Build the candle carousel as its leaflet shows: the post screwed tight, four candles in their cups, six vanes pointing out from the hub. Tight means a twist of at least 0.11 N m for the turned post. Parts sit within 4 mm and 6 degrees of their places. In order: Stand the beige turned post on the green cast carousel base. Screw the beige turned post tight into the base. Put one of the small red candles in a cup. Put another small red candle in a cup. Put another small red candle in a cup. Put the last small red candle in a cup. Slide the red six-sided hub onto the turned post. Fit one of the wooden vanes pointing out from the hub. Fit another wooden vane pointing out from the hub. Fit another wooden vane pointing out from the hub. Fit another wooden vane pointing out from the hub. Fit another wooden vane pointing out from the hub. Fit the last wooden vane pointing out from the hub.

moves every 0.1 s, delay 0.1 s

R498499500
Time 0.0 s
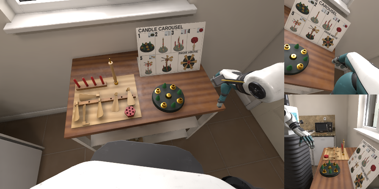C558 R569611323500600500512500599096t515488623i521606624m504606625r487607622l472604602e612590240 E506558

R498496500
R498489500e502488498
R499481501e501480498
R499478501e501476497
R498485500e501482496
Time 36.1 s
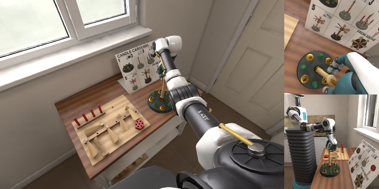C549 R532638404521588458461547579034t515522625i524572625m506571625r490540566l479539560e534593327 E472549

R497498496500440500500
R498497496500441500500
R499498494500440500500
R500497495500441500500
R500497495500441500500
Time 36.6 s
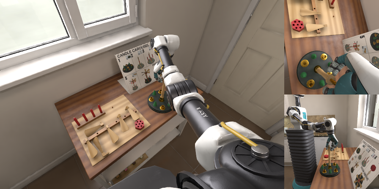C549 R532638404547588498412547504034t515522625i524572625m506571625r490540566l479539560e531589329 E472549

R501497495500441501500
R502499494500441500500
R502498495500441500500
R502498496500444500500
R503498497500450500500
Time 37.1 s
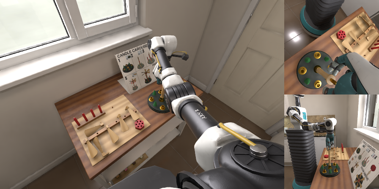C549 R532638404525588540454547425034t515522625i524572625m506571625r490540566l479539560e530591328 E472549

R502499498500459500500
R501498498500469500500
R500498498500482499500
R500498498500492499500
hold
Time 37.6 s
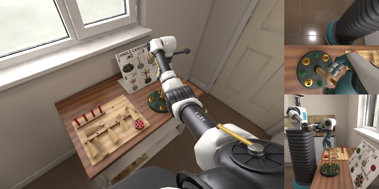C549 R531638404500588547501547412034t515522625i524572625m506571625r490540566l479539560e530594326 E472549

hold
R500497498t500507499i500495500m501496500
hold
Rt500506500i500495500m500496501
Rt500504500i500495500m500496500
Rt500503500i500495500m500495500
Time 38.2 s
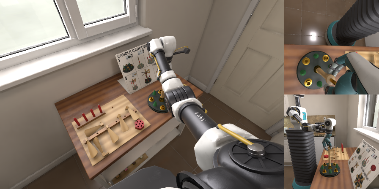C549 R532638404499588547502547412024t515528624i524567625m507567625r490540566l479539560e530594326 E472549

Rt500504500i500495500m500495500
Rt500499500i500499500m500495500
Rt500503499i499498499m500499499
Rt501508498i499496499m500497498r500500498l500501498
R500498498500501500500t501510498r500500497l501500497
R499497498500508500500t501508498i499496499l501500497
R499498498500518500500r500500497l501500497
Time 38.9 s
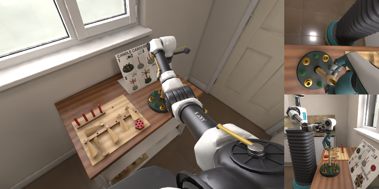C549 R532638404499589547502547412018t515530624i524563626m507564625r490540565l479539558e530594326 E472549

R498498499500529500500t501508498m500496499r500500497
R498498499500539500500i499496499l500500498
R497498499501549500500r500500497l500500498
R497498500501555500500t502509497i499495498m499495498l500500498
R498498501500559500500t502510497r500501497l500501498
